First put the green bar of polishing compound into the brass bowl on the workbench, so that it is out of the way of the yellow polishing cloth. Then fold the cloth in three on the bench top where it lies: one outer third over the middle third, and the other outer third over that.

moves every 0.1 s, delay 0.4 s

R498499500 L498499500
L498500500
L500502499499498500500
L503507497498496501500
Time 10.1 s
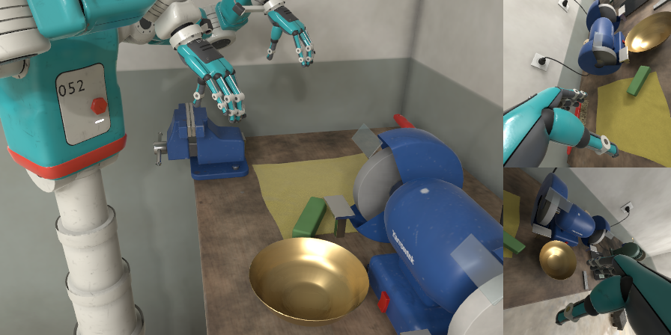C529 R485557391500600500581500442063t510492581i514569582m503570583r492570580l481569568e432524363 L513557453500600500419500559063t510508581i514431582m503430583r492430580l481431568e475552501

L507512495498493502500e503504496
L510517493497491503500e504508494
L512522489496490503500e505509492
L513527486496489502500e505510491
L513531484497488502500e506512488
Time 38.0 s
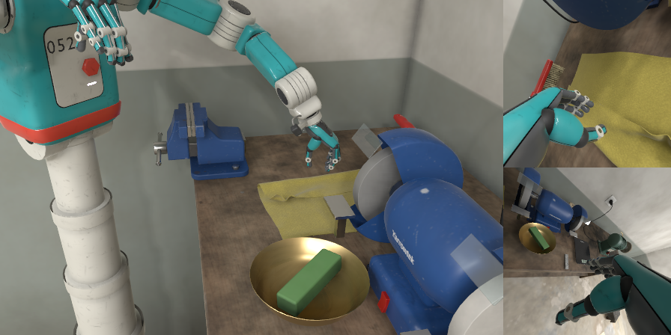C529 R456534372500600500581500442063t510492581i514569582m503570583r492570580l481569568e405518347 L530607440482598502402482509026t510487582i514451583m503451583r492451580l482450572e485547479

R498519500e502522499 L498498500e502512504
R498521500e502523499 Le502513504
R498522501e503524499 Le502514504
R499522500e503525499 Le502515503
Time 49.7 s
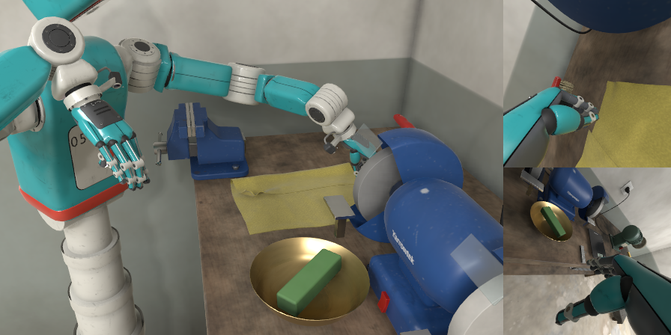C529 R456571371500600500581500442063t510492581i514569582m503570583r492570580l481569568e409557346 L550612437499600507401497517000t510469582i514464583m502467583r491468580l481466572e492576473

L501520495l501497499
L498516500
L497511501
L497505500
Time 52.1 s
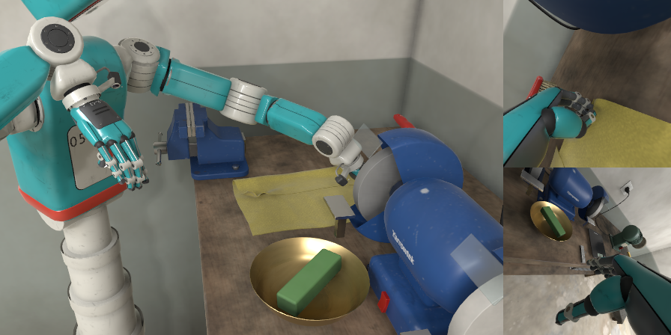C529 R455571371500600500581500442063t510492581i514569582m503570583r492570580l481569568e409557346 L553624429499600500400499508000t512466577i513458582m502461581r491462581l482461572e492581463

hold
Lt500492497r500501500l500501500
hold
L498498501500500500500m500502500
L497495503t501492496i500512496r500501500l500501500
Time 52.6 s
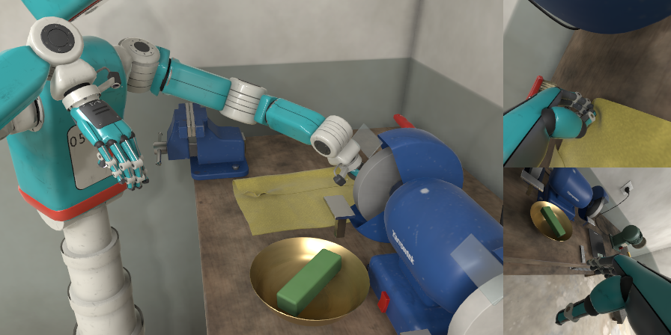C529 R455571371500600500581500442063t510492581i514569582m503570583r492570580l481569568e409557346 L553624429500600500400500508000t512466578i514458582m503462581r491463581l482462572e492581463

L496490505501500501500r500501500
L494481509502500501500t501491495i499513496m500502500r500502500l500501500
L492474514503501501500t500491495l500501500
L489473522504505501500
L488478527505509501500t501490495i500513495m500502499l500501500
L488487526504513500500r500501500l500501500
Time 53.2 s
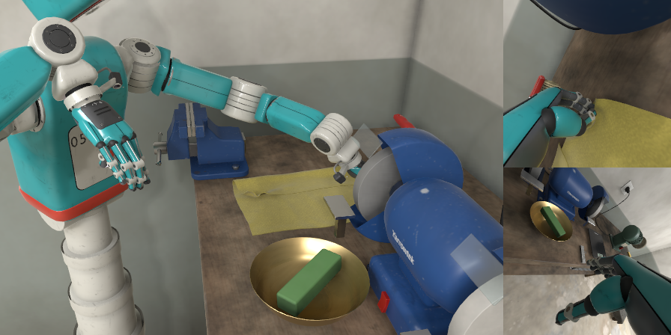C529 R456571371500600500581500442063t510492581i514569582m503570583r492570580l481569568e409557346 L552621430499600501400499508000t512466578i515458583m503464581r491464581l482463572e492580467

L489494522503516500500i500514495
L489499520503518500500l500501500
L490501520503518500500t500490494r500501500l500501500
L491502518503518500500t501489494m500502500
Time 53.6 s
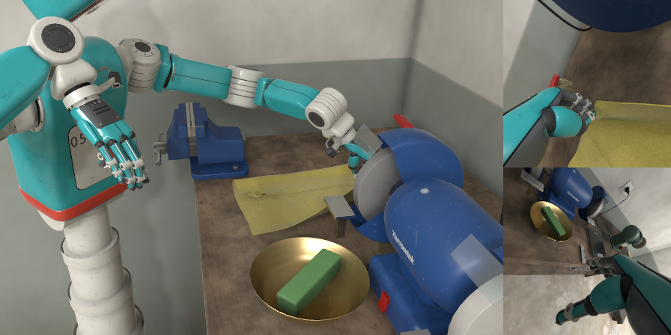C529 R456571371500600500581500442063t510492581i514569582m503570583r492570580l481569568e409557346 L548611440498600507401497517000t512466578i514459583m503465581r491465581l482464572e490576478

L493503516502518500500l500501500
L494504515502518500500
L494504514502517500500i497511495r500501500l500501500
L495505513502518500500
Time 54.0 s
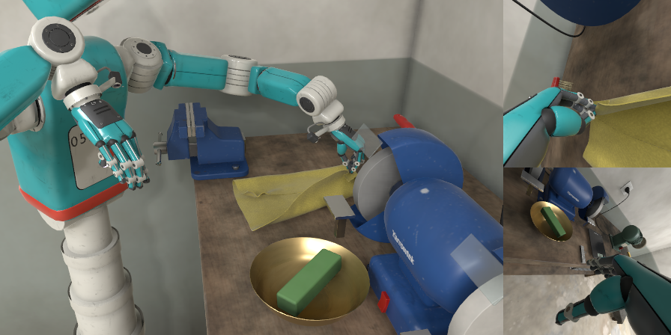C529 R456571372500600500581500442063t510492581i514569582m503570583r492570580l481569568e409557346 L545611448501599511409496541000t511465578i516462583m503466580r491466581l482465572e486573488

L497505512502518501500
L498507512502518501500
L499508512502518500500
L500508511502518500500
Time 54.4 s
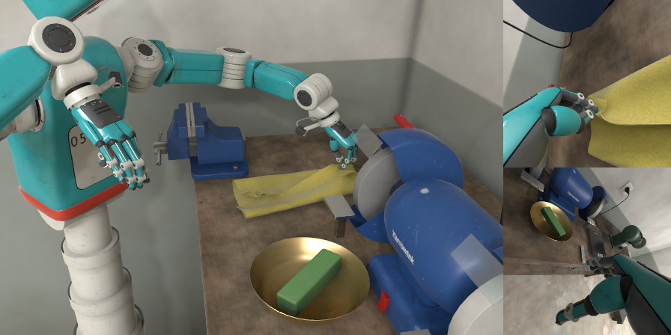C529 R456571372500600500581500442063t510492581i514569582m503570583r492570580l481569568e409557346 L543613454504599514422495562000t510463578i515463582m503465581r491467581l482466572e484571492

L501508509502517500500
L503509508502513500500
L503509506501508500500t503492495i499510496
L500505503500504500500t502498499i499506498m500500499r500497500l499498500
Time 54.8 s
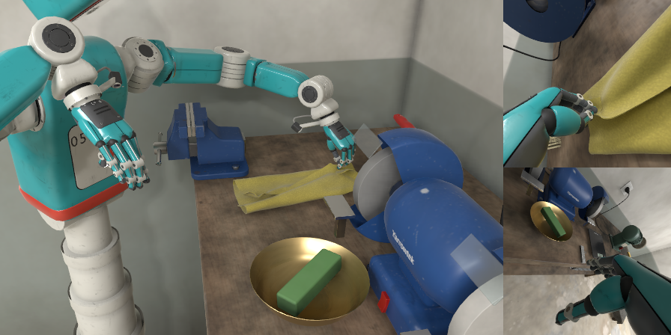C529 R456571372500600500581500442063t510492581i514569582m503570583r492570580l481569568e409557346 L543617459507599515441492580000t509463578i514463582m503465581r491468581l482466572e484572492

Lt501509503i500500499m500496501r500494500l499495500
Lt500515504i500496500m500494501r500493500l500493500
L498499500t501517504r500494500l500494500
Lt501519505i499496501l500495500
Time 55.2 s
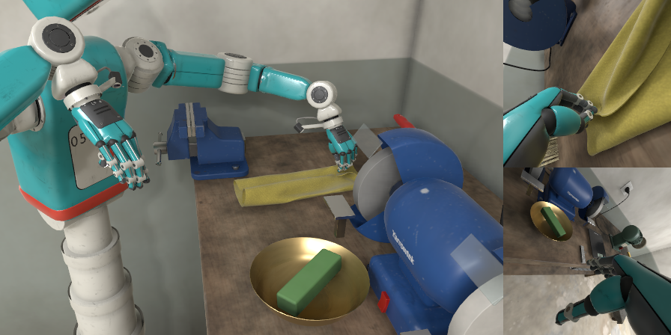C529 R456571372500600500581500442063t510492581i514569582m503570583r492570580l481569568e409557346 L545620462509599515454491589000t509463578i514463583m503465581r491468581l482466572e485575489

Lt500513501i499494500m500493500r500493500l500493500
L498499501t500506500m500494500l500494500
L497498503t500505500i500493500m500492501r500492500l500492500
L496496506t500503500l500495500
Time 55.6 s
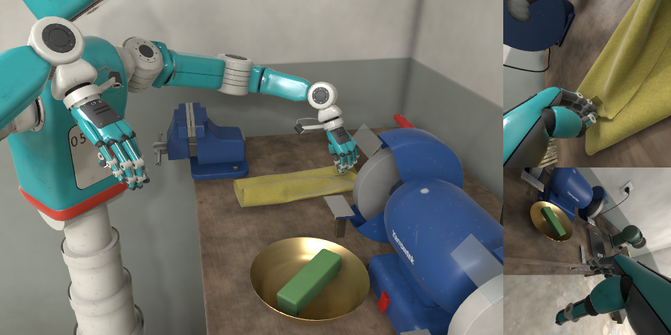C529 R456571372500600500581500442063t510492581i514569582m503570583r492570580l481569568e408557346 L545621463509598515455491589006t510476581i514460583m503460582r491460580l482459572e485575489

L496494506m500497500
L497495504i500499500
hold
hold
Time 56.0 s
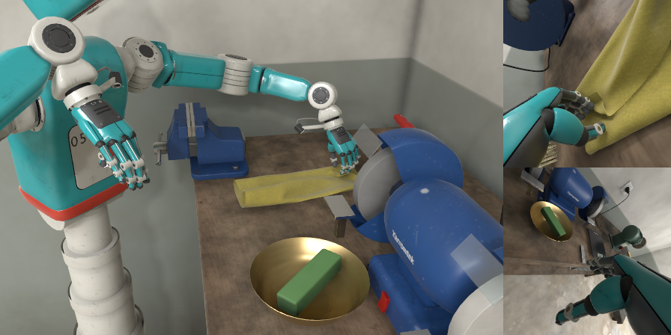C529 R456571372500600500581500442063t510492581i514569582m503570583r492570580l481569568e409557346 L545620463509598515455491589023t510486582i514453583m503453583r491453581l482451572e485575489

hold
hold
hold
hold
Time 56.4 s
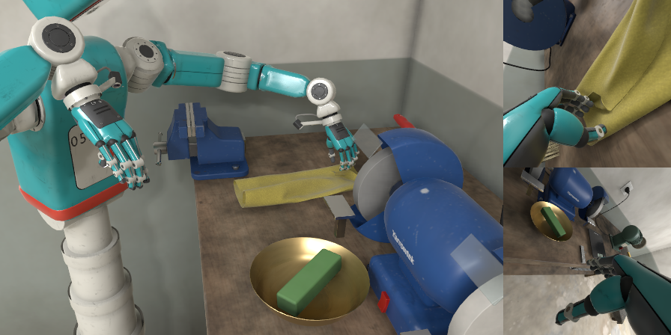C529 R456571372500600500581500442063t510492581i514569582m503570583r492570580l481569568e409557346 L545619465509598515455491589026t510487582i514451583m503451582r491451580l482450572e485574490

R498496500e501498500 L498496500e501498498
R498490500e501492501 L498489500e501494497
R498482500e500485501 L498481500e500490496
R498476500e501479502 L497476500e500486496
R498473500e501477502 L497473500e500484496
R498475500e500478501 L498475500e500483496
R498478500e500480501 L498478500e501484495
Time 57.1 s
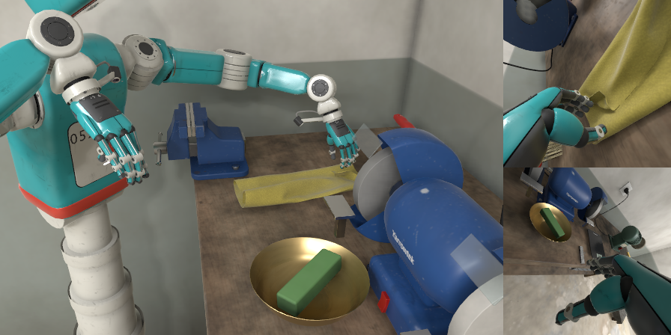C529 R456567372500600500581500442063t510492581i514569582m503570583r492570580l481569568e409553346 L545615465509598515455491589026t510487582i514451583m503451582r491451580l482450572e484571490

R498479500e500480501 L498478499e500484495
R498479500e499480501 L497478499e500484495
R498479500e499479501 L498478500e500483495
R498479500e500479501 L497479500e501484495
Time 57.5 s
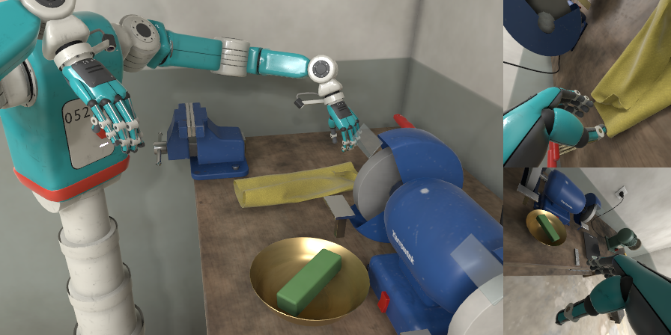C529 R456556372500600500581500442063t510492581i514569582m503570583r492570580l481569568e408544346 L545605465509598515455491589026t510487582i514451583m503451582r491451580l482450572e484564489

R499480500e500480501 L498479500e501485494
R499483500e499483500 L498483500e501486493
R498490499e499489500 L497490500e501491493
R498497499 L497496500e501498495
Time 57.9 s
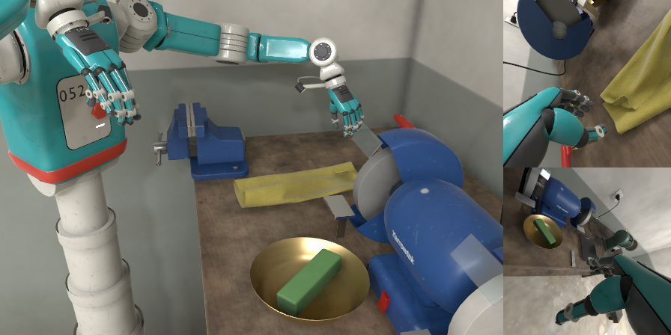C529 R455548372500600500581500442063t510492581i514569582m503570583r492570580l481569568e408535347 L545596465509598515455491589026t510487582i514451583m503451582r491451580l482450572e484557488

hold
hold
hold
hold
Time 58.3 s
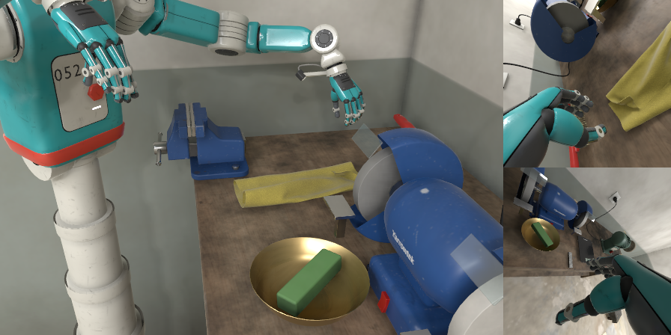C529 R456543371500600500581500442063t510492581i514569582m503570583r492570580l481569568e407530347 L545592465509598515455491589026t510487582i514451583m503451582r491451580l482450572e483553487

R498500500 L497499500
R498505500e501505500 L497504499e501508496
R498513500e501514500 L498513499e501518495
R498521500e502522499 L498521499e502526494
R499526500e501525499 L498526500e501528494
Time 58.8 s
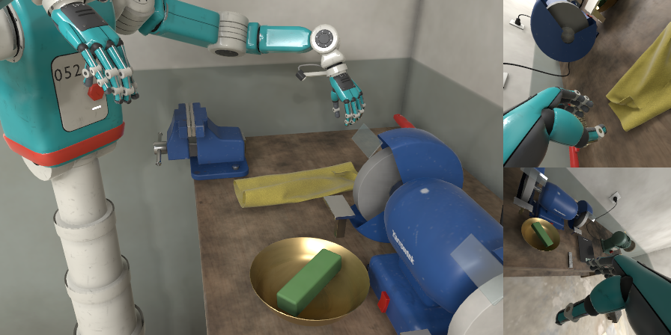C529 R456543371500600500581500442063t510492581i514569582m503570583r492570580l481569568e407530347 L545592465509598515455491589026t510487582i514451583m503451582r491451580l482450572e483553487

R499524500e501523499 L497524500e501526495
R498520500e501521499 L497519500e501523496
R497518500e502519499 L498516500e502521497
R497516500e502519500 L498515500e502521497
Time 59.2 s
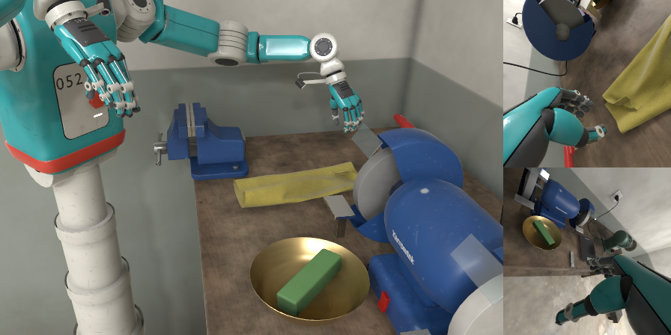C529 R456550372500600500581500442063t510492581i514569582m503570583r492570580l481569568e408538346 L545599465509598515455491589026t510487582i514451583m503451582r491451580l482450572e483562486

R498510500e504515500 L498510500e502518498
Le502510498
hold
L497498500
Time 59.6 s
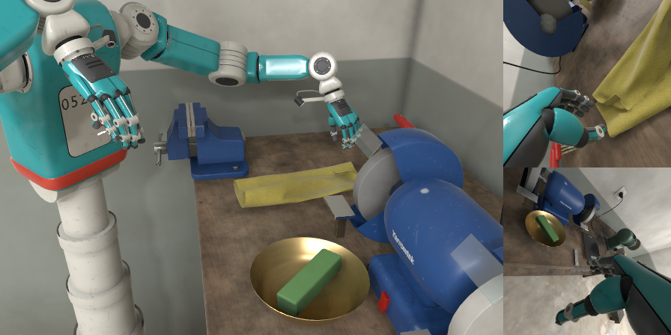C529 R456559371500600500581500442063t510492581i514569582m503570583r492570580l481569568e408546346 L545607465509598515455491589026t510487582i514451583m503451582r491451580l482450572e483572485

hold
hold
hold
R500502503503500500500
